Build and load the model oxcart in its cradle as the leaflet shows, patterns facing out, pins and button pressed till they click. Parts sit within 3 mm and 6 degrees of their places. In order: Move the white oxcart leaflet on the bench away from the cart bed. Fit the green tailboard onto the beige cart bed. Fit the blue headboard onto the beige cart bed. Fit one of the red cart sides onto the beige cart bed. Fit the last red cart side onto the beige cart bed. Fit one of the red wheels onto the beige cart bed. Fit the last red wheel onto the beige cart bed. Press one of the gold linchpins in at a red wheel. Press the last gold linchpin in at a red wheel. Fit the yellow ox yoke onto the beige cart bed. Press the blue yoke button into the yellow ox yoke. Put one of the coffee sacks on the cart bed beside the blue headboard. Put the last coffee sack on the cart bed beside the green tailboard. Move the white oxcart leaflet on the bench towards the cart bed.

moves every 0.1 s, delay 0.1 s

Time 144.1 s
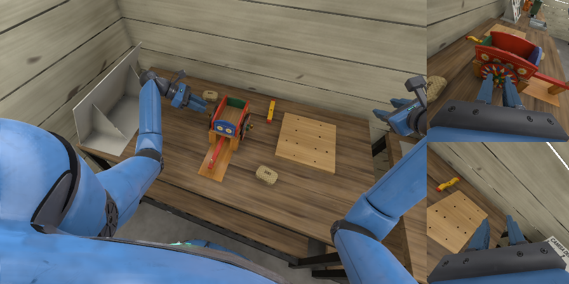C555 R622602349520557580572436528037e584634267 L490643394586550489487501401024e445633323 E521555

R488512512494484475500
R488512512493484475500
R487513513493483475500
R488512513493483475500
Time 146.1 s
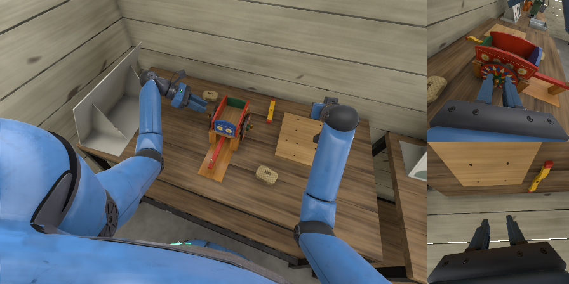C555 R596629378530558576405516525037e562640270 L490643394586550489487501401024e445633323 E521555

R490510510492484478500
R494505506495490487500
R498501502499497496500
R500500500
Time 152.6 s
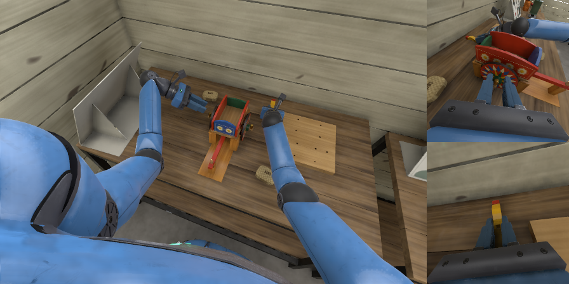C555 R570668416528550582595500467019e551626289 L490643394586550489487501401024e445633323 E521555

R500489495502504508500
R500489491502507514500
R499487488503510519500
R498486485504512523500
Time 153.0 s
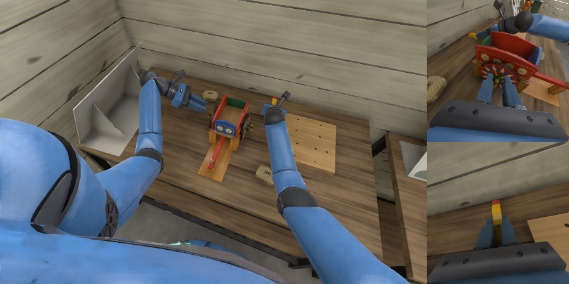C555 R569662414527551582592512462019e551629286 L490643394586550489487501401024e445633323 E521555

R497484483505514526500
R497484482504514527500
R496484482504514527500
R495485482503514527500
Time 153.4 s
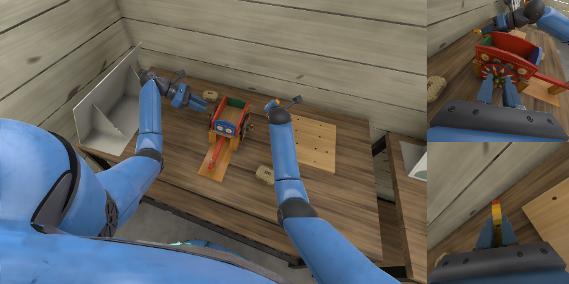C555 R568656407523555580571547448019e551634280 L490643394586550489487501401024e445633323 E521555

R495486481503514527500
R494485481503515527500
R493486481502515527500
R492487481501514527500
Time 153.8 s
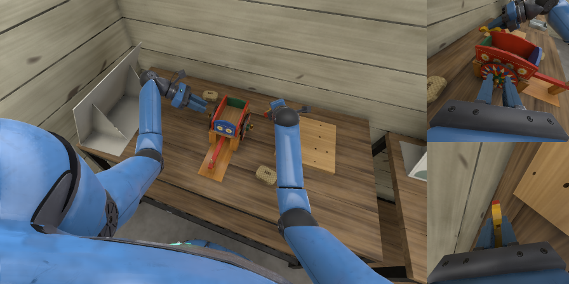C555 R566649398517558580532573440019e551638275 L490643394586550489487501401024e445633323 E521555

R492487480501514527500
R492487480500515527500
R492488480500515527500
R491488480500515527500
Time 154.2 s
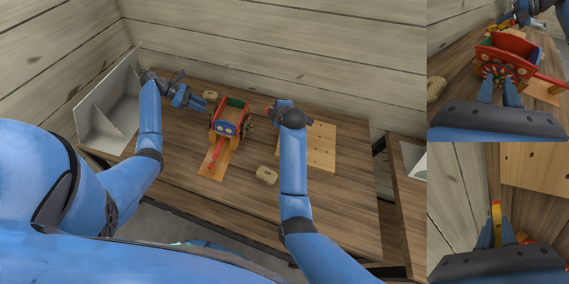C555 R562643389510562578486578439019e552640271 L490643394586550489487501401024e445633323 E521555

R490489480499515527500
R489489480498514527500
R489489479497514527500
R488490479497515527500
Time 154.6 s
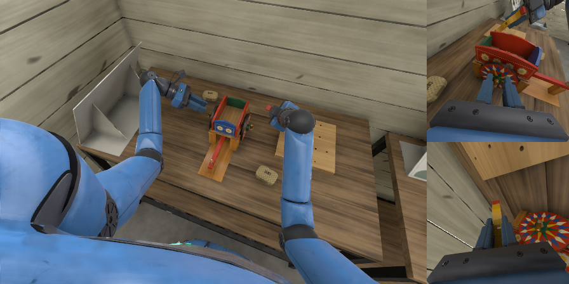C555 R557638380501564577443563448019e552642267 L490643394586550489487501401024e445633323 E521555

R487490479496515526500
R486491479495514526500
R486492479495514527500
R486492478494515527500
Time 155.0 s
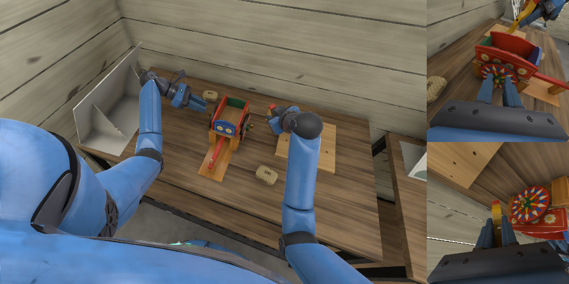C555 R551634371491566574413531462019e552644264 L490643394586550489487501401024e445633323 E521555

R485492478493514526500
R484493478493514526500
R483493478492514526500
R483493479491514526500
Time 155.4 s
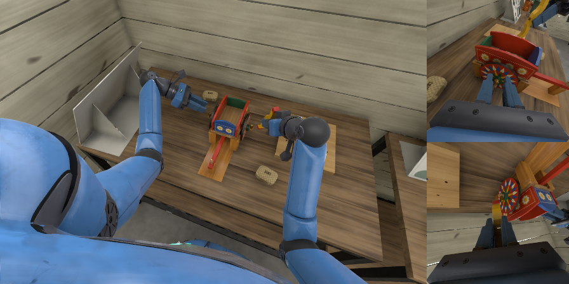C555 R544631361481567572402490483019e551646261 L490643394586550489487501401024e445633323 E521555

R483495479490514526500
R482495478490513526500
R481495478489513525500
R480496478488513525500
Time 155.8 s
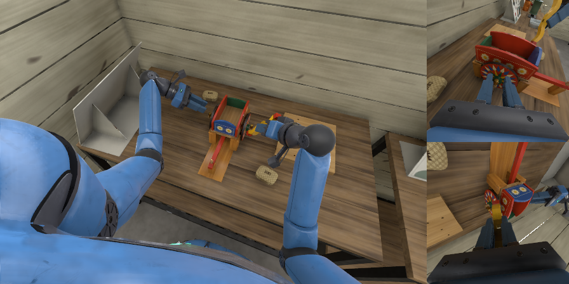C555 R536628352469566568413451507019e551647257 L490643394586550489487501401024e445633323 E521555

R480497479487513525500
R479498479486512524500
R478499479485512524500
R477500480484512524500
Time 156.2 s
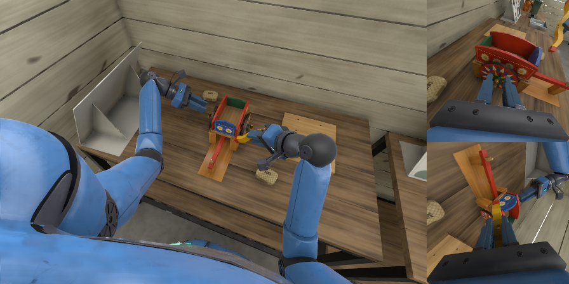C555 R527627342457564563441427534019e550649253 L490643394586550489487501401024e445633323 E521555

R476501480483512523500
R475502481482511523500
R475504483482510522500
R474506485481510521500
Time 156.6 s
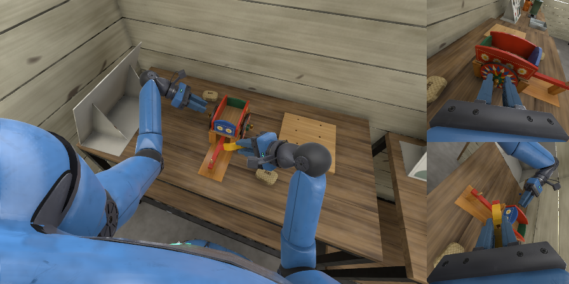C555 R516627334445561556478424561019e549651247 L490643394586550489487501401024e445633323 E521555

R473509487480510521500
R473512492479510520500
R474514497478509520500
R476516503477509519500
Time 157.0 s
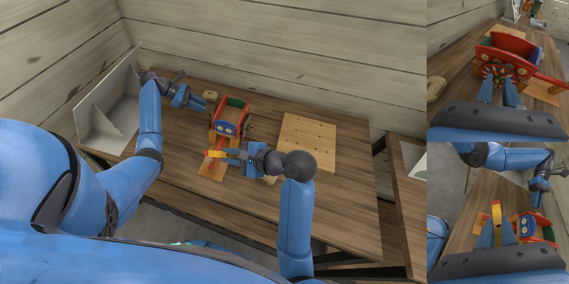C555 R504631329434557548511444582019e547652242 L490643394586550489487501401024e445633323 E521555

R479517508477508517500
R484516511479507515500
R489514512481506513500
R493511510485504509500
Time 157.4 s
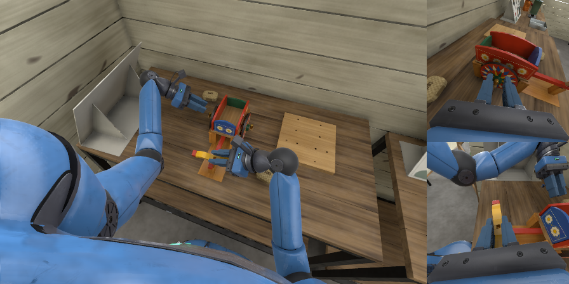C555 R495639332424553538533481592019e547652243 L490643394586550489487501401024e445633323 E521555

R496507507490503506500
R499503504
hold
R500499500500500500500
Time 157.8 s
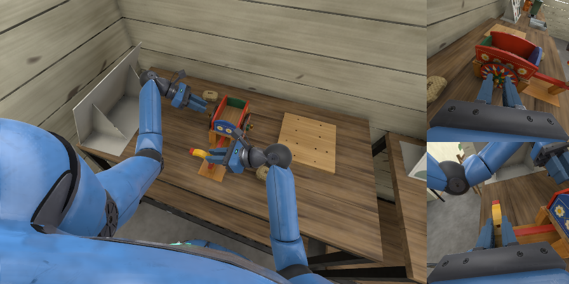C555 R493642335420550533538500592019e546651246 L490643394586550489487501401024e445633323 E521555

hold
hold
hold
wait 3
R500501499
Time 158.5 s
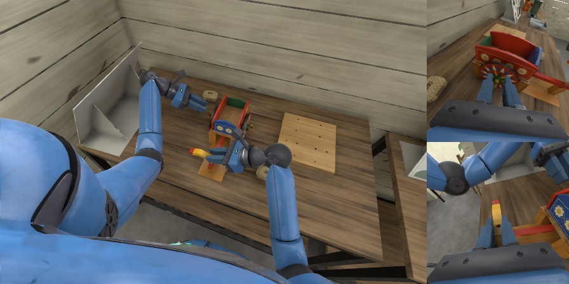C555 R493642336420550533538500592019e546651246 L490643394586550489487501401024e445633323 E521555

R501503500
R501505500
R500505500
R500505500
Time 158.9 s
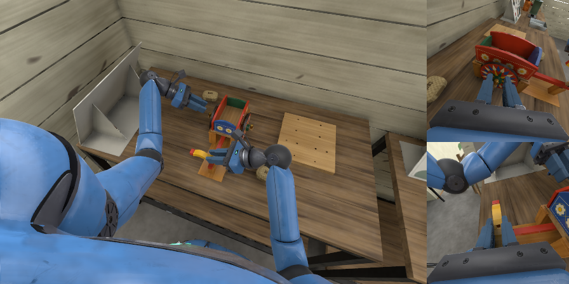C555 R493644335420550533538500592019e547651245 L490643394586550489487501401024e445633323 E521555

R500504500
R500504500
R500505500
R500505499
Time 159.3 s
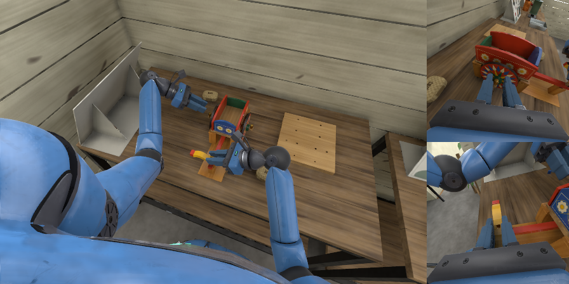C555 R493646336420550533538500592019e547651244 L490643394586550489487501401024e445633323 E521555

R500505499
R500506499
R500500500500500500500
R500500500499500499500
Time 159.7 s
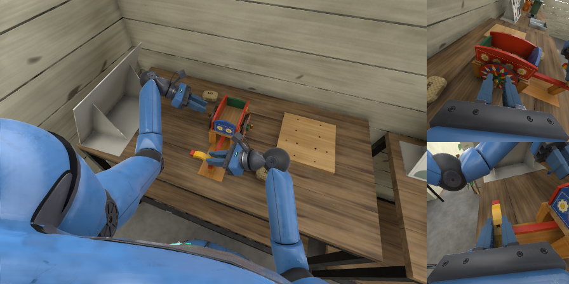C555 R493647336420549534538499592019e547652244 L490643394586550489487501401024e445633323 E521555

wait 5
R500501499
hold
R500502499
hold
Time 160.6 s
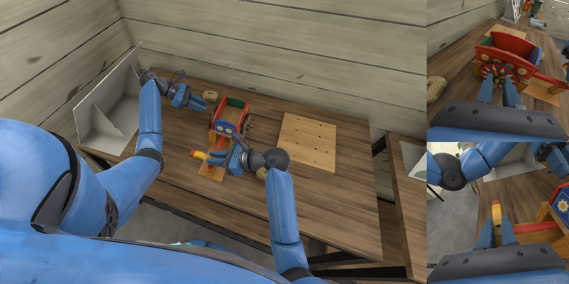C555 R493647336420550534538499592019e547652244 L490643394586550489487501401024e445633323 E521555

R500503500
R500503499
hold
R499503499
R499502500
R500503501
R500503500
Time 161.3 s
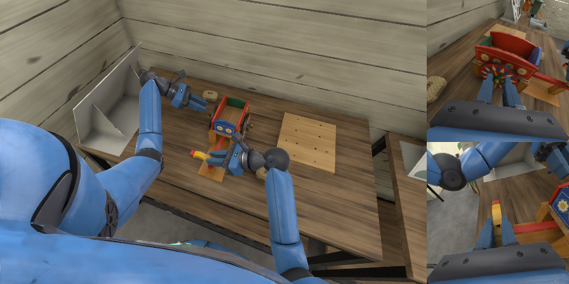C555 R493647336420550534538499592019e547652244 L490643394586550489487501401024e445633323 E521555

R501502500
hold
R501503499
hold
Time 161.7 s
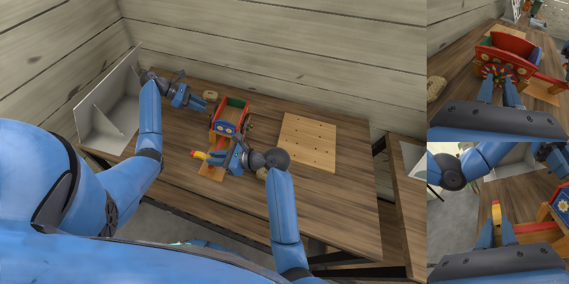C555 R493647336420549534538499592019e547652244 L490643394586550489487501401024e445633323 E521555

R501503498
R500502498
R499503498
hold
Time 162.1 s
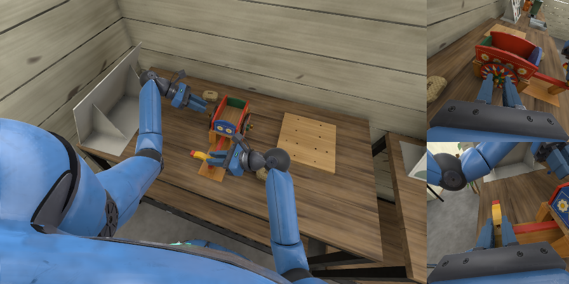C555 R493647335420549534539499592019e547652243 L490643394586550489487501401024e445633323 E521555

R498502499
R497503500
hold
R498502501
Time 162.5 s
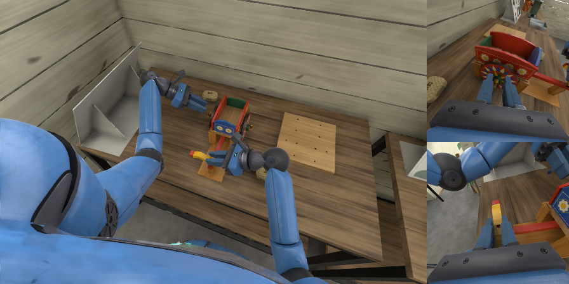C555 R492647336420550534539499592019e546652244 L490643394586550489487501401024e445633323 E521555

R498502502
R498503503
R500503503
R501503503
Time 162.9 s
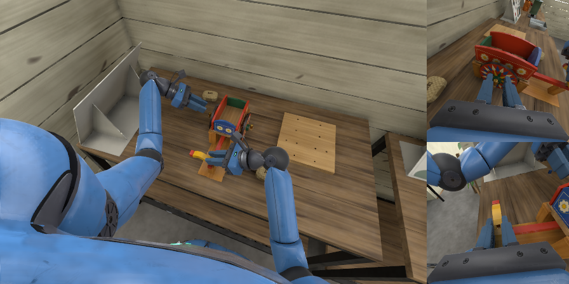C555 R492647336420550533538500592019e546651245 L490643394586550489487501401024e445633323 E521555

R501503503
R502502503
R503502502
R503503501
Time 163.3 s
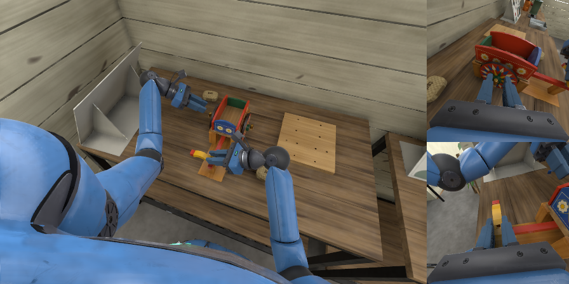C555 R493647336420550533538500592019e547651245 L490643394586550489487501401024e445633323 E521555

R503503499
R503502498
R503502498499500499500
R502503497
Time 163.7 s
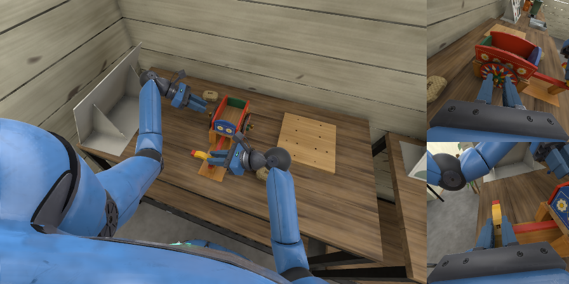C555 R494647336420549534538499592019e547652244 L490643394586550489487501401024e445633323 E521555

R500503497
R498503497
R497503496
R497502496
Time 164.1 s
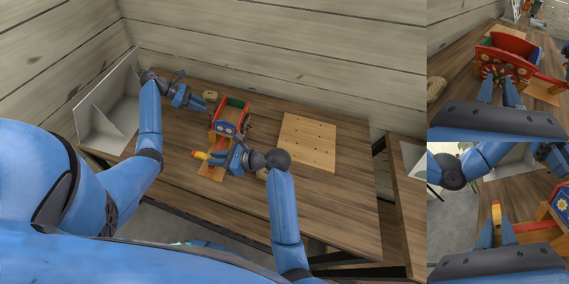C555 R493647335420549534539499592019e547652243 L490643394586550489487501401024e445633323 E521555

R497503497
R495503498
R495503497
R494502497
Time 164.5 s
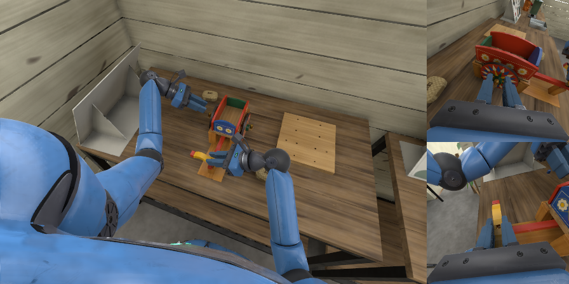C555 R493647335420550534539499592019e546652243 L489643394586550489487501401024e444633323 E521555

R494502498
R495503499499500500500
R497503499499501500500
R499502500499501500500
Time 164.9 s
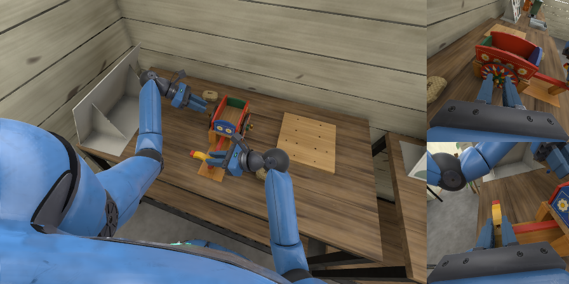C555 R492647335421550535540499592019e546652243 L490643394586550489487501401024e444633323 E521555

R500502500499501500500
R501503501
R501503501500501500500
R501502501
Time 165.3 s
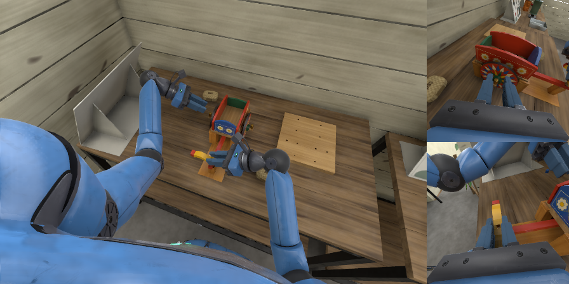C555 R493647336421550536541500591019e547652243 L490643394586550489487501401024e445633323 E521555

hold
R500503501
R500502502
hold
R499503503
R498502503
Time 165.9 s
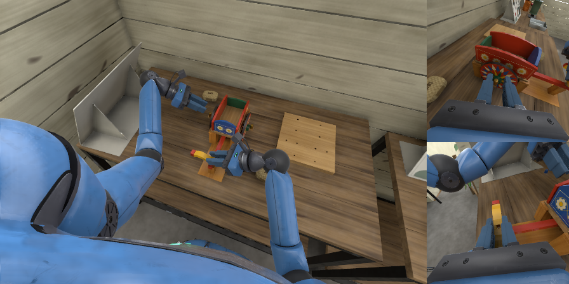C555 R493647336421550536542500591019e547652243 L490643394586550489487501401024e445633323 E521555

R499502503
R499502503
hold
R499503503
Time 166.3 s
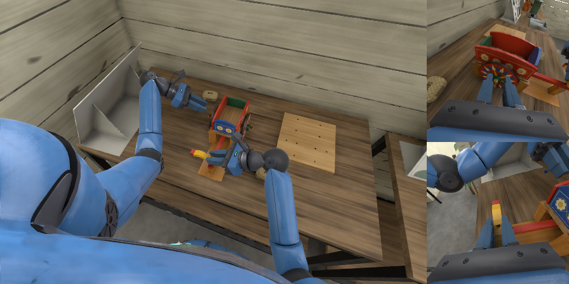C555 R493647337421550536542500591019e546652244 L490643394586550489487501401024e445633323 E521555

hold
R501502503
hold
R502503504
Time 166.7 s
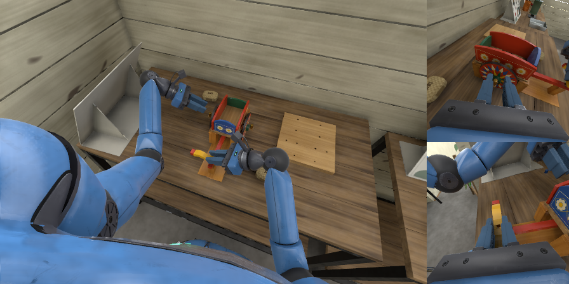C555 R493647337421550536541500591019e547652244 L490643394586550489487501401024e445633323 E521555

R503503504
R504502504
R504503502500501499500
R503503501499500500500
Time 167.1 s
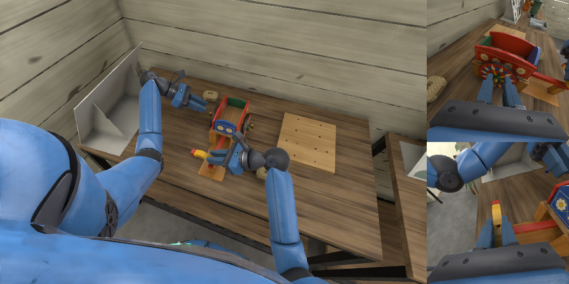C555 R493647337421550536541500591019e547652244 L490643394586550489487501401024e445633324 E521555

R501502500
R500501499500499499500
R500499498
hold
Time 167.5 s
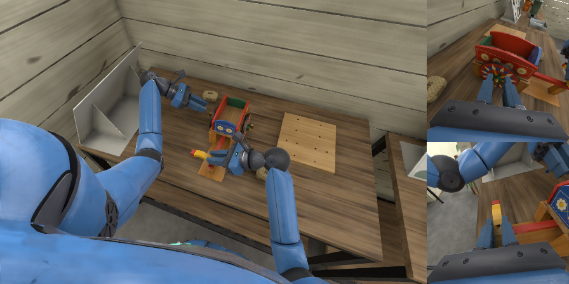C555 R493647336420550535540501592019e547652244 L490643394586550489487501401024e445633323 E521555

R499501499500499500500
R499502500
R500502500
R500502499
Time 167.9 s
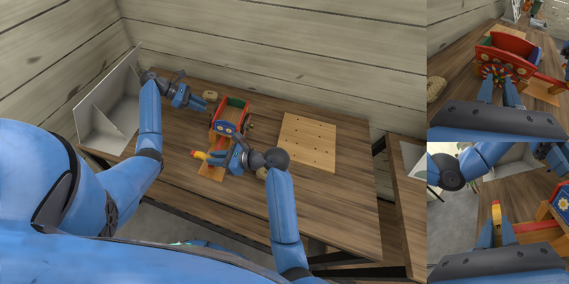C555 R493647336420550534539501592019e547652244 L490643394586550489487501401024e445633323 E521555

R500503499
R500503499
R500502500
R500502500
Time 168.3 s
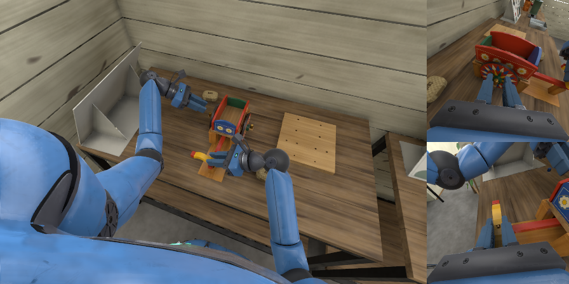C555 R493649336420550534539501592019e547652243 L490643394586550489487501401024e445633323 E521555

R500502500
R500502499
R500503499
R500503500
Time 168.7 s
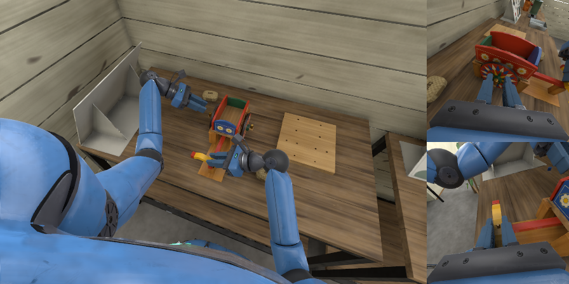C555 R493650336420550534539501592019e547652243 L490643394586550489487501401024e445633323 E521555

R500502500
R500503500
R500504500
hold
hold
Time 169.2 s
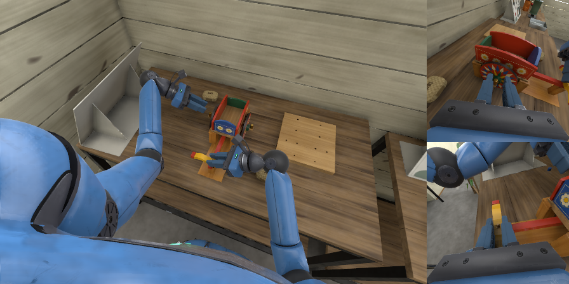C555 R493650336420549534539500592019e547652243 L490643394586550489487501401024e445633323 E521555

hold
R499503500500500500500
hold
R500500500
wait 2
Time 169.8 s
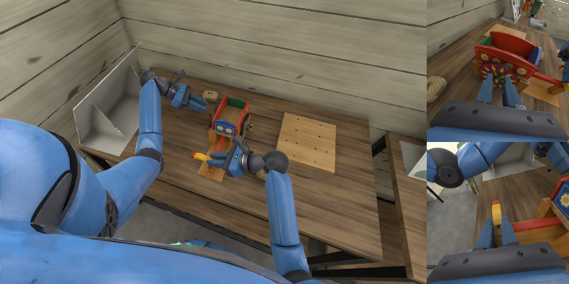C555 R493650336420549534539500592019e547652242 L490643394586550489487501401024e445633323 E521555

hold
hold
R500500500500500500514
hold
hold
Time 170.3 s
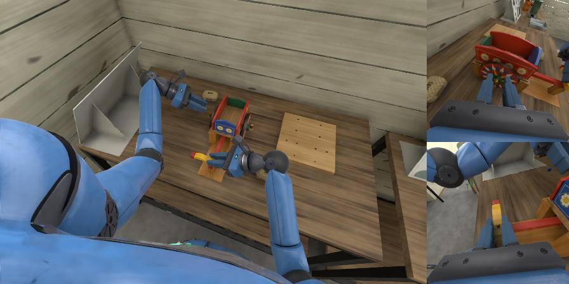C555 R493650336420549534539500592020e547652242 L490643394586550489487501401024e445633323 E521555

hold
hold
hold
R505493498 L495502505500496500500
R510485496 L488504512500491501500
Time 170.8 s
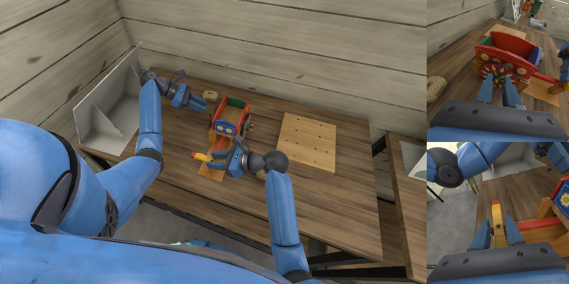C555 R493650336420549534539500592033e547652242 L489643394586550490488501401024e445633323 E521555

R514481495500501500500 L480506519499485501500
R518480496500503500500 L474508526499479501514
R527483498499510499500 L467511532499474502500
R536488500498519498500 L462512536499472502500
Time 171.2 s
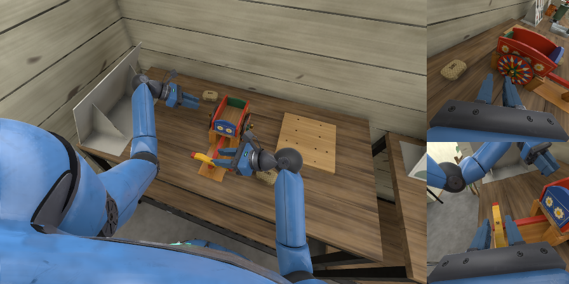C555 R501641334421549538543500590033e548652242 L480646404585552512514499401025e441634321 E521555

R545489502497525497500 L459512537500470502500
R552488502497528497500 L458512537500469502500
R551489502497528497500 L458513537499469502500
R545490502498525497500 L458513536499470502500
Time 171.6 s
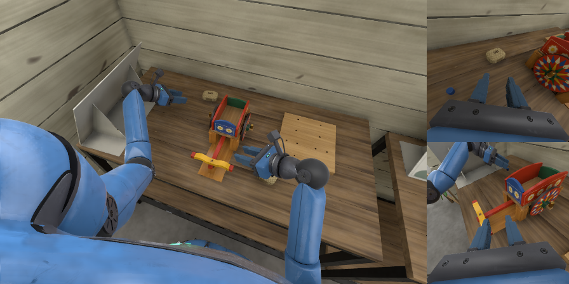C555 R522636334443554562574501567033e550653236 L462652421570554546556499417038e438636318 E521555

R534492502498519497500 L462511533499473502500
R522495501499512498500 L467510528500476502500
R511498500500506499500 L475507520500482502500
L483505513500488501500
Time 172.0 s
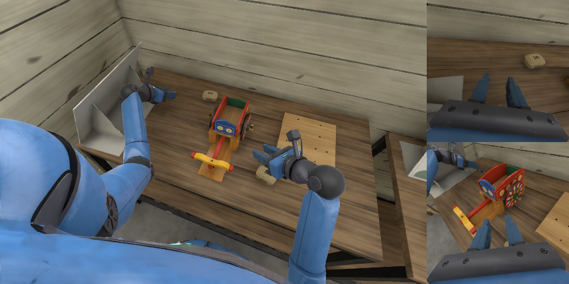C555 R535633334461557572588500547033e550653233 L447657435547556568583500444038e437636318 E521555

L492501507500493501500
R500500500 L498500502
hold
hold
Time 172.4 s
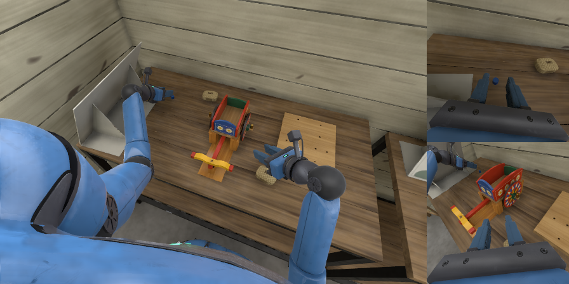C555 R535633334462557573588500547033e550653233 L443658438540557572587500451038e437635318 E521555

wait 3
L501506503
L503512507
L504514509
L504514508
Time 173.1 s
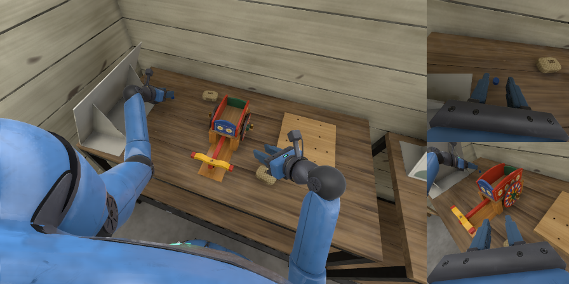C555 R535633334462557573588500547033e550653233 L444660439540557572587500451038e437635319 E521555

L504514507
L503512506
L503510506
L503509505
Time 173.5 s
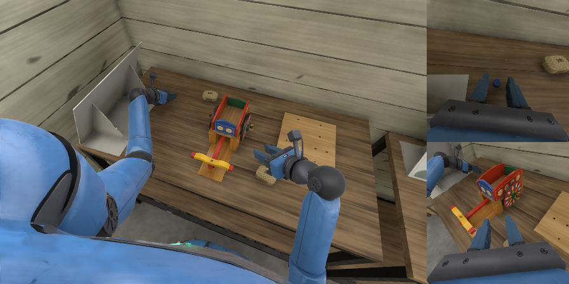C555 R535633334462557573588500547033e550653233 L446666442540557572587500451038e438633322 E521555

L501505503
L500501501
hold
L500499499500500500462
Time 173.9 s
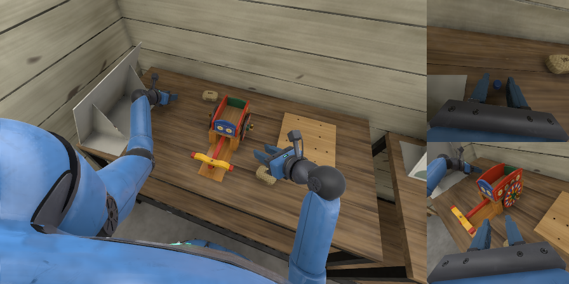C555 R535633334462557573588500547033e550653233 L447669444540557572587500451038e438631323 E521555

hold
L500500500
hold
hold
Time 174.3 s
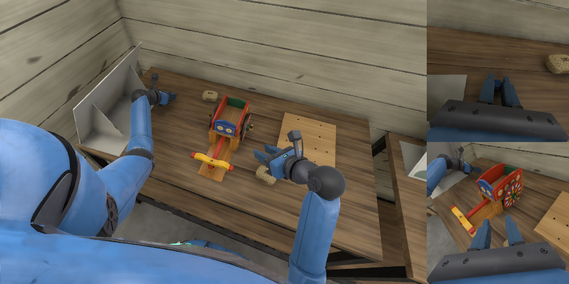C555 R535633334462557573588500547033e550653233 L447669444540557572587500451017e438632323 E521555

hold
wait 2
L500494500
L500488499
L503485494500502500500
